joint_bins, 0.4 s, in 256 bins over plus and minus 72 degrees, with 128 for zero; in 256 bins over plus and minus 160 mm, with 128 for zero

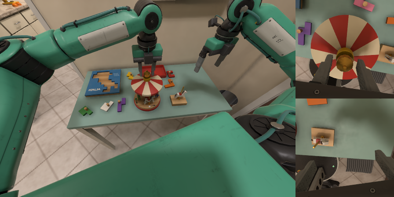R joints 67 84 -38 125 -74 115 -136, 385 -431 239, 0 0 -100, 0 -100 0, 110. L joints 98 -4 -79 88 97 -101 81, 468 -161 219, 2 1 -100, -22 -97 -1, 44. Torso joints 516. Camera 123 -30 518, 55 -22 -81, -37 -93 0

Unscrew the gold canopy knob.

128 128 128 128 128 128 128 255 131 130 125 129 133 132 117 103 127
